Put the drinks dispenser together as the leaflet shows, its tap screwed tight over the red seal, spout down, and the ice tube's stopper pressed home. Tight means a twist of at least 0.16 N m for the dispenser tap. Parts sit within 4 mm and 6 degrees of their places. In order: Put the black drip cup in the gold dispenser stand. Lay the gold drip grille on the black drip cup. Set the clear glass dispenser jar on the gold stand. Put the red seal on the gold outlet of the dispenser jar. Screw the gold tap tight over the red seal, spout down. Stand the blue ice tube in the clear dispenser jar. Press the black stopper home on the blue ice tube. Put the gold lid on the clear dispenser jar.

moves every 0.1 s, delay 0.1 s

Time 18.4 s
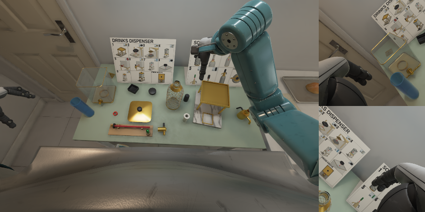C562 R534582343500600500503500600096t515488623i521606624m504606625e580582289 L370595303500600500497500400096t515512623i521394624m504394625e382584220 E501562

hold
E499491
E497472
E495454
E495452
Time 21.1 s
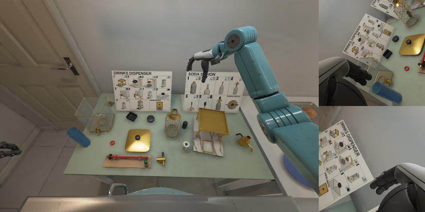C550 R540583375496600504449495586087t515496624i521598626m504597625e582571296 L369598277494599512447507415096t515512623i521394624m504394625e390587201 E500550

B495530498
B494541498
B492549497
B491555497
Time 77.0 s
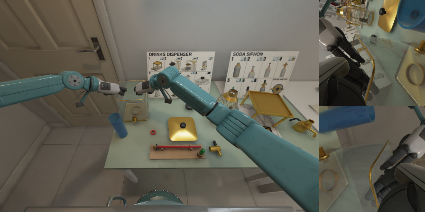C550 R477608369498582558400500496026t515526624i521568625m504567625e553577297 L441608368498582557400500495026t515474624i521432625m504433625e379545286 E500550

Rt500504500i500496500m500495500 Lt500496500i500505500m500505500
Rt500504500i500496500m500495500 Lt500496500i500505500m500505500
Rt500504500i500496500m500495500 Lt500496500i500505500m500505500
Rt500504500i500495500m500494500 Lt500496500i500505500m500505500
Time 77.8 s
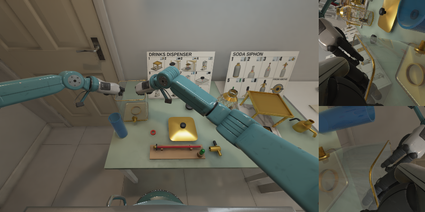C550 R477608369498582558400500496005t516535624i521557625m504555626e553577297 L441608368498582557400500495005t515464624i521444626m504444626e379545286 E500550

Rt500504500i500495500 Lt500496500i500501499
R500498500t500501500i500499500 L500498500i500500499
R500496500t501514494i499490495m500494497 L500495500t501486495i499512495m500506498
R500491500t503528487i498480490m500489495 L500489500t503473487i498523490m501511495
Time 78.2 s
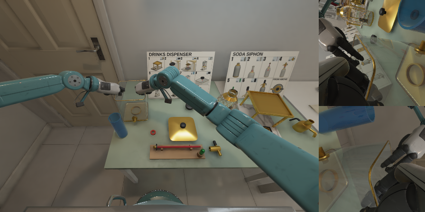C550 R477608369498582558400500496002t516538625i522554626m504555626e553577297 L441608368498582557400500495002t516461625i521444626m504444625e379545286 E500550

R500483500t505537478i497473485m501486492 L500482500t505464478i497530485m501514493
R500473500t504536479 L500473500
R500467499m500486493 L500469498t504464479m500514493
R500472498 L500473499e498486498
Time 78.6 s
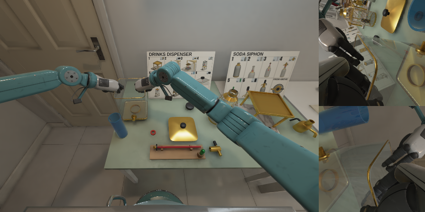C550 R477602369498582557400501496000t517541624i521553625m507554625e554575298 L441602367498582557400500495000t516459624i521447626m505446625e378542285 E500550

R500481498 L501482499m499513493
R500490498 L500491499
L500496499
hold
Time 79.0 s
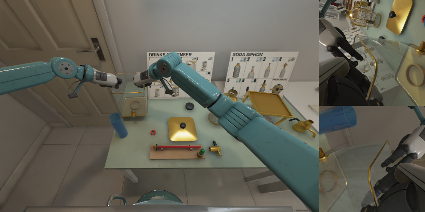C550 R477595369498582557400500496000t515540624i521553625m501553625e554572300 L441595368498582557400500495000t516460624i521448626m502447625e378539285 E500550

hold
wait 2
L500497499
R501497498
hold
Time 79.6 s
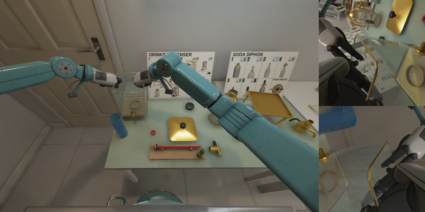C550 R477595369498582557400500496000t515540624i521553625m501553625e554572300 L441595368498582557400500496000t515460624i521448626m501447625e378539285 E500550

hold
L500497499
hold
R505494499t504536480m504486492 L505494500
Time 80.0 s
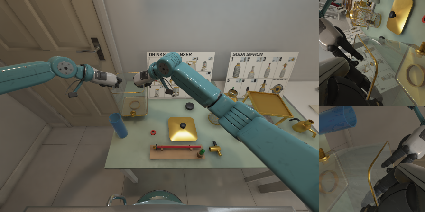C550 R477595369498582557400500496000t515540624i521553625m501553625e554572300 L441595368498582557400500496000t515460624i521448626m501447625e378539285 E500550

R514487499500501500500 L513488500
R523480499500502500500 L522481501500502500500
R529476498500503500500 L530475501500503500500
R533474498500503500500 L534472502500503500500e516485516
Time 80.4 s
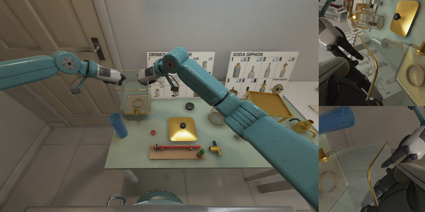C550 R484590368499582557400500498000t515540624i521553625m502553625e558571300 L448590368499582557400500498000t515460624i521448626m501447625e380537287 E500550

R534473499499503500500 L535472501t504463478m504513492e517483515
R534473499499503501500 L534472502501502500500e519485516
R534472498500503501500 L533471503501503500500e520486515
R534473497500504500500 L533472503500503500500e522487515
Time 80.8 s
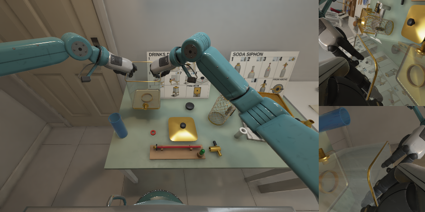C550 R499579368501582557400500502000t515540624i521552625m502553625e569568300 L462578369501582557400500502000t515460624i521448626m502447625e387530293 E500550

R535471499500504499500 L534470503500503500500e523486514
R535473499499503500500 L534471501500503500500e524485513
R535472499499503500500 L534471500500503500500e525485512
R535471499500503500500 L534471500501503500500e526486511
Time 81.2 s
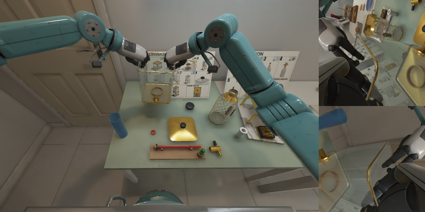C550 R513567368503583556400499507000t515540624i521552625m502553625e578564299 L477566370504583556400500507000t515460624i521448626m502447625e397525299 E500550

R534472498500504500500 L535471500500503500500e528487510
R534473498500504500500t503536479 L535471501500503500500e530486509
R533473498500503500500 L534472502500503500500e531487509
R533472499500503500500 L534473502501503500500e532490507
